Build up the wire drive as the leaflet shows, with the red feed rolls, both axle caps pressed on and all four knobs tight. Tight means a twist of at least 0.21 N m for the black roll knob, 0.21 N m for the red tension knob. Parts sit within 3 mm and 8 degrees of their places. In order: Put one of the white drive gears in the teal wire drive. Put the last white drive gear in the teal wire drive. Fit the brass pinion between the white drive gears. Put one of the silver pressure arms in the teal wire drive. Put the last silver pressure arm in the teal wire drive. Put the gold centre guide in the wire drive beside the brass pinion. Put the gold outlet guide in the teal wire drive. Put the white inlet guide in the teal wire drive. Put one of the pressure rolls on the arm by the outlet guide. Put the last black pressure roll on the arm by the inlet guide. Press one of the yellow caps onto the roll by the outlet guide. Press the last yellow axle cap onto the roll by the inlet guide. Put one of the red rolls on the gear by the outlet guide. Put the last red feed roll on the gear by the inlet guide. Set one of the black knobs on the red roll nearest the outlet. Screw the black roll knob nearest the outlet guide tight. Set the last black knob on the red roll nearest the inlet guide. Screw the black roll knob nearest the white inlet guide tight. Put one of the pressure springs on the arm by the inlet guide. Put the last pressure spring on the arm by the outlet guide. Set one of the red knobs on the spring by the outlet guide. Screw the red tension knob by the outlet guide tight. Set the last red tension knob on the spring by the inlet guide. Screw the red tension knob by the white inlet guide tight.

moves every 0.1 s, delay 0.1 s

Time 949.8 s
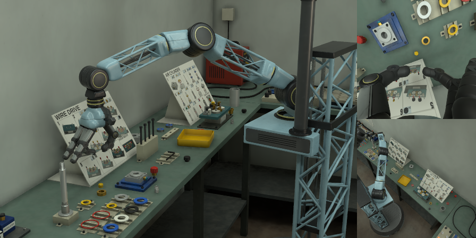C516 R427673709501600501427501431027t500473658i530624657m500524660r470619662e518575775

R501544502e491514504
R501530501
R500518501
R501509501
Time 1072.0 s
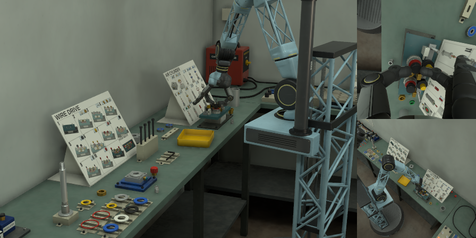C516 R547675909486599505408485536018t500477657i530605673m500518661r470600675e587518837

R499501501501538502500
R499501501501537501500e482502483
R499501502501536500500
R499501502501536500500
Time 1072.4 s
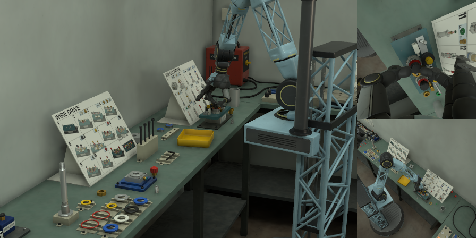C516 R547675909490599514443483580018t500476657i530605673m500518661r470600675e580519829

R499501502501536501500
R499501502500536501500
R500501502500536500500t500508498m500486491
R500501502500539500500e461518478
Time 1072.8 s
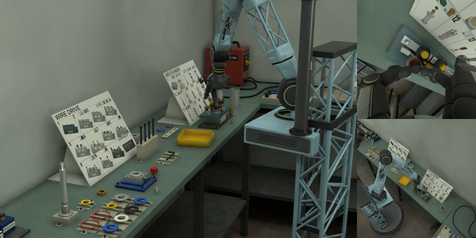C516 R548675909498599517494483598018t500476657i530605673m500518661r470600675e569522821

R500501502500542500500
R500501502499544500500
R500501502499547500500
R500501502499549501500
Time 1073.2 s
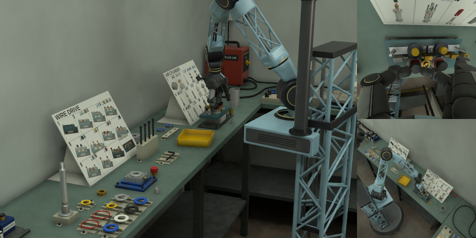C516 R548675909508599512558485580018t500476657i530605673m500518661r470600675e550532812

R501501502499550502500
R501501502499551502500e465531495
R501501502499551502500
R501501501500551503500
